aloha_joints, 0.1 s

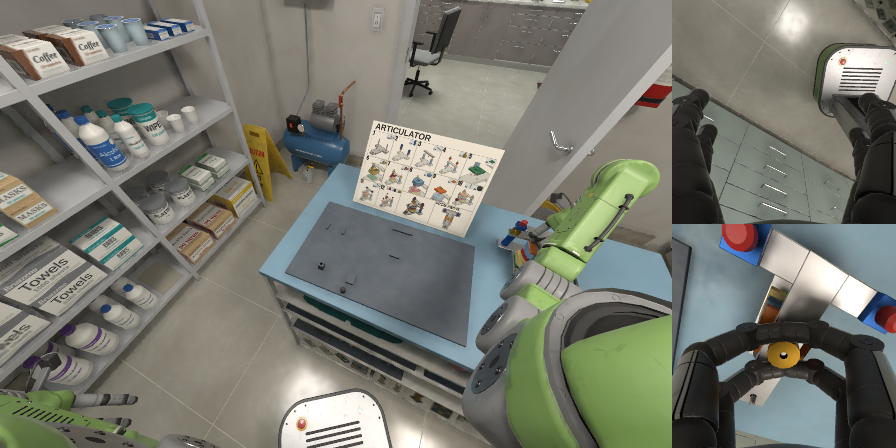R joints 56 45 8 65 104 165 144, 393 -666 110, 0 0 -100, -10 -99 0, 0, tips 18 -4 130, 18 3 130, -18 4 130, -18 -4 131. L joints 65 -52 92 78 106 163 131, 202 461 87, 0 0 -100, 0 -100 0, 126, tips 18 74 147, 18 -74 147, -18 -74 147, -18 74 147. Torso joints 751. Base. Head -10 50. Camera 107 -15 693, 63 -11 -77, -17 -98 0
[1.142, -0.900, 1.602, 1.354, 1.857, 2.849, 2.286, 1.00, 0.018, 0.074, 0.147, 0.018, -0.074, 0.147, -0.018, -0.074, 0.147, -0.018, 0.074, 0.147, 0.982, 0.793, 0.148, 1.126, 1.823, 2.884, 2.513, 0.00, 0.018, -0.004, 0.130, 0.018, 0.003, 0.130, -0.018, 0.004, 0.130, -0.018, -0.004, 0.131, 0.751, 0.000, 0.000, 0.000, -0.174, 0.877]

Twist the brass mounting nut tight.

[1.142, -0.899, 1.602, 1.353, 1.857, 2.849, 2.286, 1.00, 0.018, 0.074, 0.147, 0.018, -0.074, 0.147, -0.018, -0.074, 0.147, -0.018, 0.074, 0.147, 0.982, 0.771, 0.196, 1.095, 1.837, 2.869, 2.357, 0.10, 0.018, -0.016, 0.131, 0.018, 0.016, 0.131, -0.018, 0.015, 0.131, -0.018, -0.016, 0.131, 0.751, 0.000, 0.000, 0.000, -0.173, 0.877]
